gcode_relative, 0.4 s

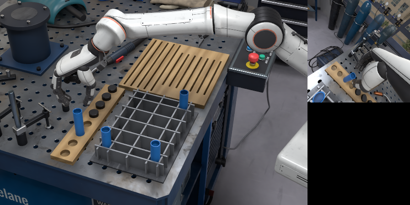R 753 467 160, -1 -1 -100, 86 51 -1, 42, tips 21 35 177, 33 98 178, 9 98 178, -14 57 94, -30 55 84. Base. Camera -188 1246 1129, 49 -60 -63, -78 -63 0

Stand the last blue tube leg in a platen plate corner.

G91 G1 X0.4 Y-0.6 Z-10.5 A0.0 B0.0 C0.0 S41.4
